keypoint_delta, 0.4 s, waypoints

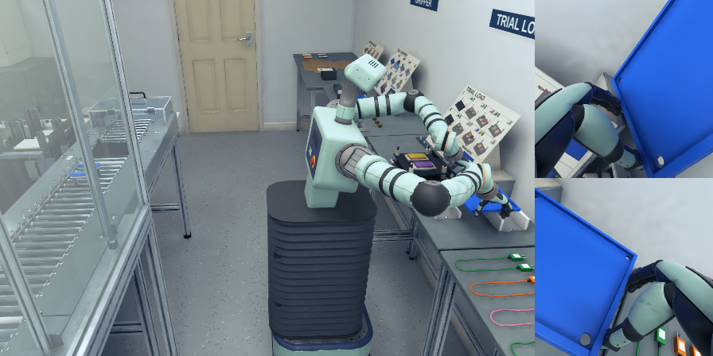R 716 763 1151, 0 97 24, 100 1 -5, 70, tips 10 -2 104, 16 80 106, 3 81 105. L 711 757 1370, 1 99 15, -99 3 -10, 65, tips 6 -2 105, 14 -80 106, 3 -78 105. Base. Camera 877, -1 47 88, 100 3 0

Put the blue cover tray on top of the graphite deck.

R448476540498499501498501502t516500500i506500500m500500500 L447476531502498501494500500t507499500i503503500m500500500 B500500500
